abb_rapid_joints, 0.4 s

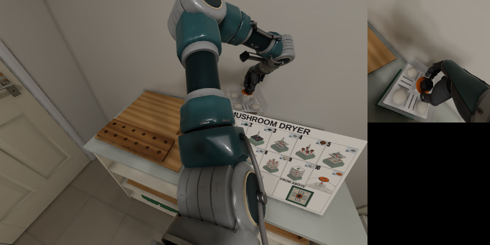R joints 140 47 72 94 -83 -58 -84, 18 -734 254, 0 1 -100, 27 -96 -1, 45, tips 15 17 124, 24 77 126, 7 77 125, -10 40 66, -22 39 59. Torso joints 738. Base. Head -68 45. Camera 81 -82 612, 26 -65 -71, -93 -37 0
MoveAbsJ [139.8,47.0,71.9,93.7,-83.0,-58.4,-83.5], vmax, fine, tool0;
g_MoveTo 45.0;
Set_thumb [14.9,16.9,124.5];
Set_index [24.2,76.7,125.6];
Set_middle [6.5,77.0,125.1];
Set_ring [-9.8,40.1,65.7];
Set_little [-21.5,39.0,58.9];
Set_torso [738.2];
Set_base [0.0,0.0,0.0];
Set_head [-68.0,45.0];

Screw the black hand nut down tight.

MoveAbsJ [152.2,60.8,60.0,70.9,-91.1,-90.4,-117.2], vmax, fine, tool0;
g_MoveTo 22.7;
Set_thumb [14.9,29.2,124.5];
Set_index [24.2,63.0,125.6];
Set_middle [6.5,64.6,125.1];
Set_ring [-9.9,39.9,64.9];
Set_little [-21.4,39.3,59.1];
